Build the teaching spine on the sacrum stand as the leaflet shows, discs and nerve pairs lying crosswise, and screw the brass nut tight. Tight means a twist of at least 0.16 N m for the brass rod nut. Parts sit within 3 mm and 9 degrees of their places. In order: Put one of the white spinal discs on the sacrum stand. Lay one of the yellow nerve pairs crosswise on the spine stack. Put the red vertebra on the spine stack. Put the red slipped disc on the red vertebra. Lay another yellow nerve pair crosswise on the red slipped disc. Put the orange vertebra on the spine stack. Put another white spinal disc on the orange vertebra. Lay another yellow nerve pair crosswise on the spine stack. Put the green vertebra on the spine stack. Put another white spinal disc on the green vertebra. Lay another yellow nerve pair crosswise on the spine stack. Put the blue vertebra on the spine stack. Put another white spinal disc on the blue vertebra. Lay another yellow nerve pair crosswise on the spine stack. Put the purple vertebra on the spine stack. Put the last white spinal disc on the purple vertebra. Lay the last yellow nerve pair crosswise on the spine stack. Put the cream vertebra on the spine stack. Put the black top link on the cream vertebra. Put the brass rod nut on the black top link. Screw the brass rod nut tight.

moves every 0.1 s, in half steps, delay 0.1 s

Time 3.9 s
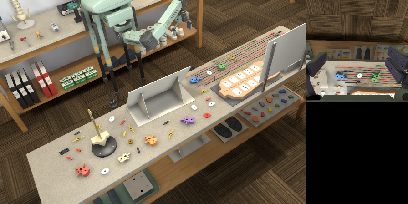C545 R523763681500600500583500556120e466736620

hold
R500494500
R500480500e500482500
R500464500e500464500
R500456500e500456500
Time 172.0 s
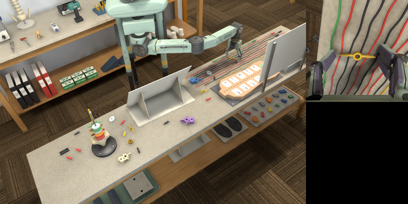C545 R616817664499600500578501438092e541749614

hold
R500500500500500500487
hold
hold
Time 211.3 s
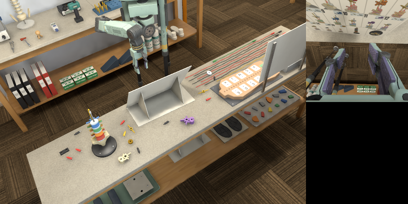C545 R458752576501600500416501446053e398711641

R500500500 B464542500
B466540500
B467539499
B469537499
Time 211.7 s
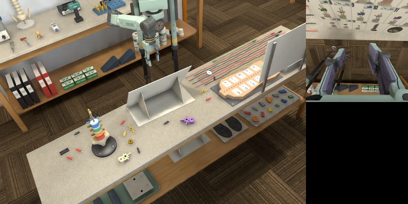C545 R475752592501600500416501446053e416711658

B471535500
B472534500
B474531500
B476528500
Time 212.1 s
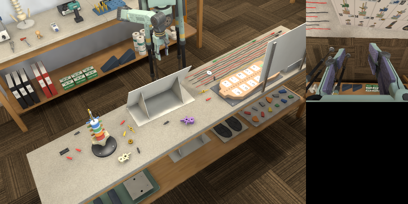C545 R489752605501600500416501446053e430711670

B478525500
B481522499
B484520499
B486517500
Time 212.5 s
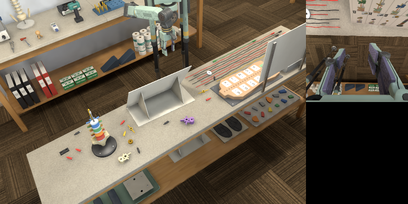C545 R499752613501600500416501446053e439711679

B489513500
B492509500
B494506500
hold
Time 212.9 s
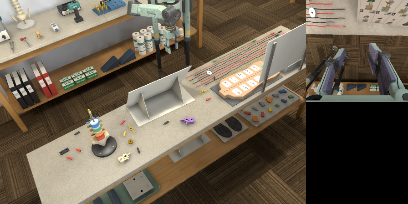C545 R503752617501600500416501446053e444711683

hold
hold
hold
hold
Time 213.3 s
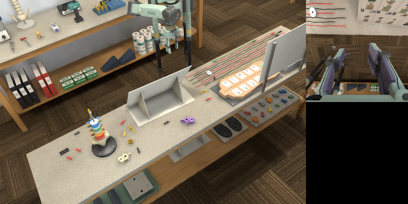C545 R503752617501600500416501446053e444711683

R514496489
R531492473
R554488452
R571486437500500500503
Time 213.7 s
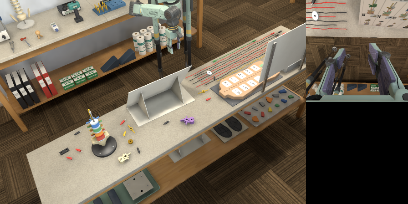C545 R509750612501600500416501446053e450710677

R583488428500498500503
R585492426498498500503
R587494423498500500496
R589498423498500500494
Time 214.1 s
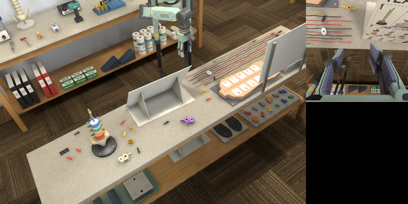C545 R527748596501600501416501446056e470710661

R587506425
R585516426
R578540431
R564564442496498501500
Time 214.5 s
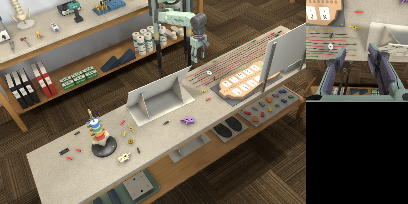C545 R545752580501600501416501445051e494715651

R547590458
R525604474
R512614487
R503612495498500498503
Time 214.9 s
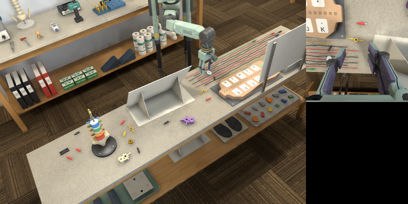C545 R552773574500600500417500445051e499726646

R500614500500498498503
R498612500500498498503
R500600500500500500496
R500578500
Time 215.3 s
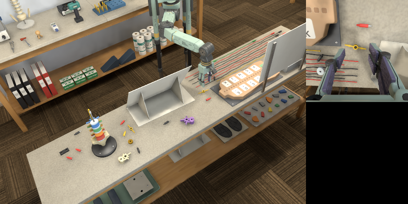C545 R552797574501600501417501444050e495736644

R500550500
R498526500
R500508500
R500502500
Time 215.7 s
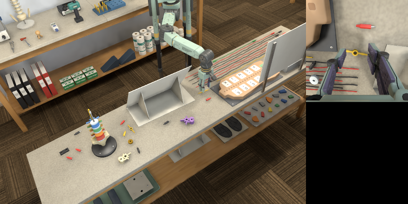C545 R552804574500600500417501444049e494740643

hold
hold
R500516500
R500534500
R500546500
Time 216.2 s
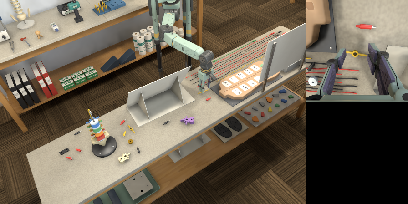C545 R552808574501600500417501444049e494741643

R498548500
R500536500
R500520500
R497510505498496500500
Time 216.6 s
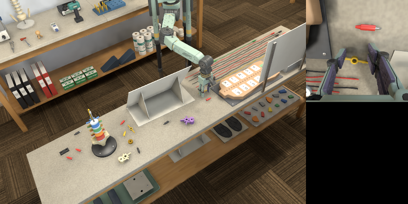C545 R552815574500600500417501444049e494745643

R492504510498494500500
R489500515500492500500
R487498517500490500500
R486498519500488500500
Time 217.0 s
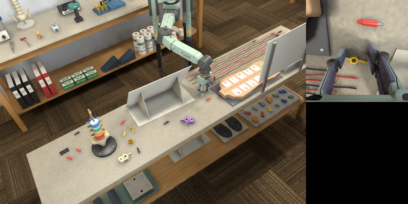C545 R550816577500600500421500439049e489745644

R487500519502488500500
R489500515502490500500
R492498510500494500500
R496492503
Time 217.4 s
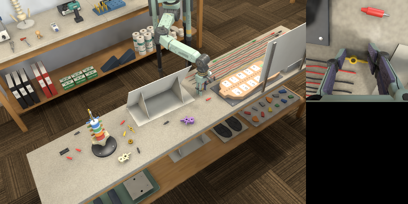C545 R547816580500600500425500434049e485744645

R500484502500500500540
R499478506500506500540
R496478511500514500540
R495484515502520500536
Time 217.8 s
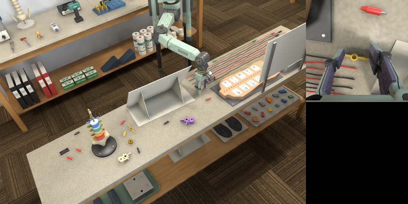C545 R547811581500600499422500437063e483741646

R495490515502518500500
R496496509500510500500
hold
hold
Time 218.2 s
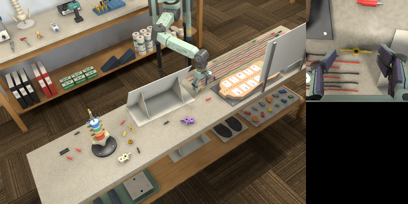C545 R546810583501600499417500444092e481740646

hold
hold
R502510502
R504520501
R504526501
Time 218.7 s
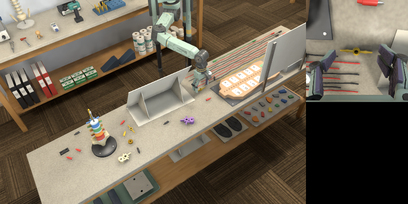C545 R547812584500600500417500444092e481741646

R502526502
R500520502
R500514500
R500506500
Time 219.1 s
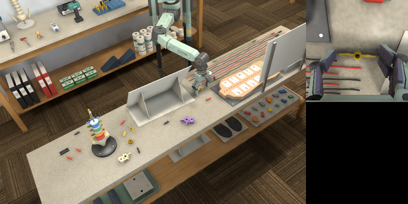C545 R547817584501600500417500444092e482743646

hold
R500500500500500500488
hold
hold
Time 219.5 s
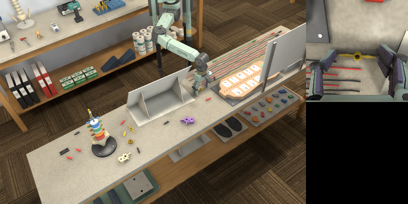C545 R547817584501600500417500444085e482743646

hold
hold
hold
R500482500500500500497
R500460500
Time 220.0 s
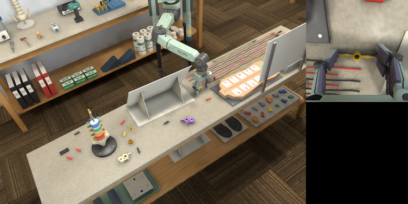C545 R547816584501600500417500444082e482743646

R500430500
R500406500
R500392500
R500390500
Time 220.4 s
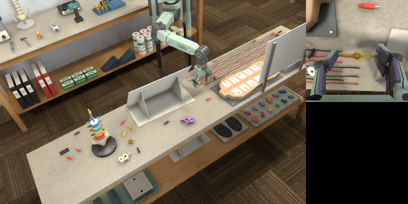C545 R547797584501600499417500444082e482733647

R500392500
R500394500
R500392500
R500392500
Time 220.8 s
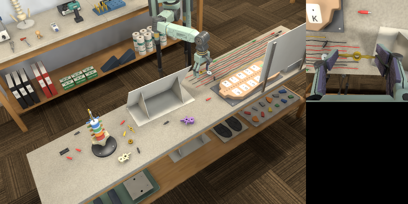C545 R547773584501600500417500444082e485723650

R500392500
R498394500
R480402504500498500500
R459414510
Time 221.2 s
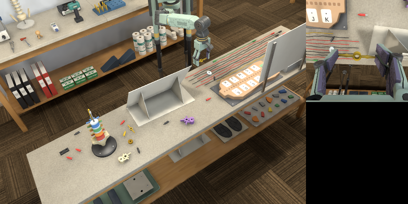C545 R545751584501600500417501444082e490713652

R430436518
R407460527500498502500
R398478529
R398486529502498500500
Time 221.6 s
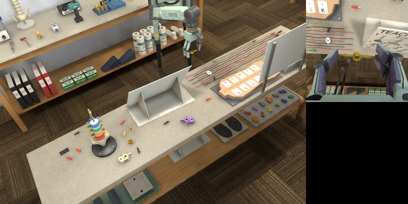C545 R528740590500600499418500443082e477708659

R394490530
R396490529
R397490527
R397490527500498502500
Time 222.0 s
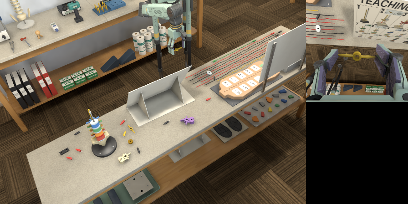C545 R505738596501600500418500442082e460707670

R411492524
R429494521
R456496513502500500500
R475498507
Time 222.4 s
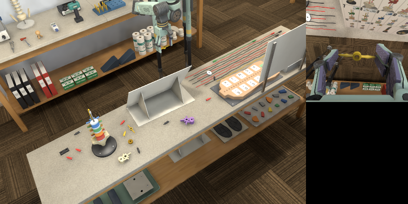C545 R489736601501600500419500442082e452707677

R490500502
hold
hold
hold
B502498500
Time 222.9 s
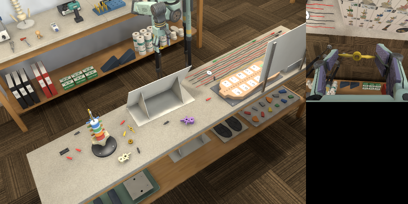C545 R488736601501600500419501442082e451707677

B506494500
B510490500
B514486500
B519482500
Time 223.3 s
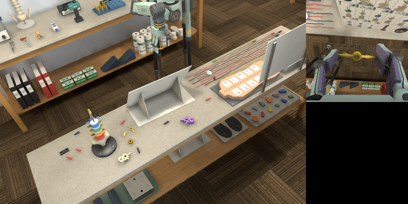C545 R485736598501600500419500442082e447707673

B523478500
B525475499
B528472499
B532470500
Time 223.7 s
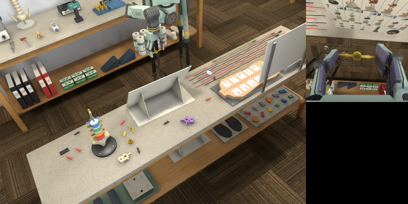C545 R475736588501600500419500442082e437707662

B535467500
B537464500
B540461500
B541460499
